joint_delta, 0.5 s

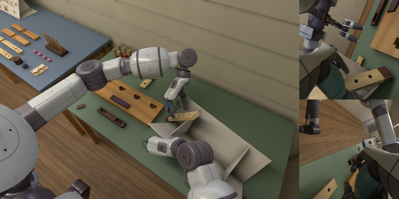R joints 95 83 -52 133 119 -59 -80, 532 -229 918, 45 21 -87, -41 91 1, 25, tips 25 27 133, 25 90 135, 9 55 92. L joints 123 1 -78 57 128 -108 -140, 722 -212 928, -14 -50 -86, 96 -27 -1, 37, tips 21 -18 153, 22 -97 154, 9 -54 93. Torso joints 278. Base. Camera 291 -370 1637, 46 36 -81, 58 -81 -3

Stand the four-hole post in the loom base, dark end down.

R500499500500501499500501t500499500i500500500m500499500 L500491488495505511496499t500500500i500500500m500500500 B500500500
